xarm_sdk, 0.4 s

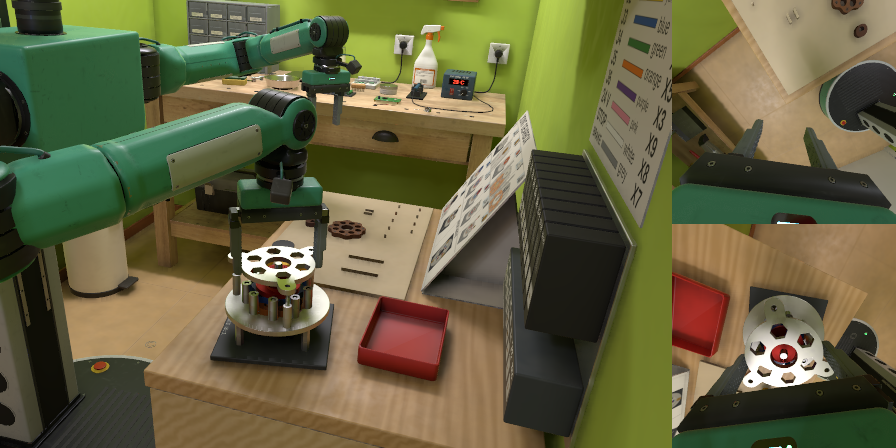R 555 -201 125, 0 0 -100, -88 -48 0, 107. L 470 429 184, 0 0 -100, -70 -71 0, 60. Camera 766 -878 503, -17 90 -41, 98 21 6
right.set_servo_cartesian([555.4, -200.9, 125.4, 179.8, 0.0, -61.4])
right.set_gripper_position(826)
left.set_servo_cartesian([470.2, 428.9, 183.7, 179.9, 0.2, -44.8])
left.set_gripper_position(467)

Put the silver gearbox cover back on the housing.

right.set_servo_cartesian([555.6, -200.9, 121.9, 179.8, 0.0, -61.4])
right.set_gripper_position(783)
left.set_servo_cartesian([470.2, 428.8, 183.7, 179.9, 0.1, -44.8])
